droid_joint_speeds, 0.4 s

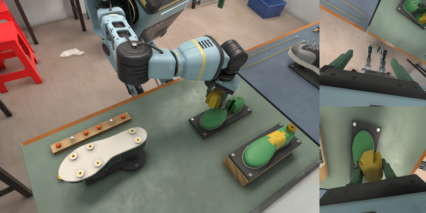R joints 132 31 -99 97 -82 85 -36, 530 -135 98, -1 0 -100, -98 -18 1, 48. L joints 139 31 -60 118 -56 115 -81, 342 129 322, 0 0 -100, 0 -100 0, 110. Torso joints 331. Base. Camera 735 -699 738, -40 47 -79, 72 70 5

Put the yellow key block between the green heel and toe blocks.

[0.04, -0.39, -0.02, -0.58, 0.09, 0.03, 0.83, 0.61, 0.01, 0.00, 0.00, -0.01, 0.00, 0.00, 0.00, 0.00, -0.003, 0.000, 0.000, 0.000]
